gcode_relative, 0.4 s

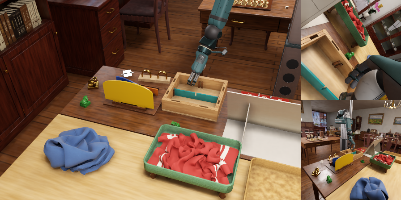R 324 598 117, 28 -1 -96, 5 100 0, 21, tips 15 29 124, 22 65 125, 4 65 125. Base. Camera 3 1778 972, 33 -71 -62, -92 -39 -5

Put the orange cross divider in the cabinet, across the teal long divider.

G91 G1 X19.6 Y-12.8 Z-1.0 A2.1 B-1.4 C-1.5 S20.4
M100 (thumb) 0.0 1.6 -0.1
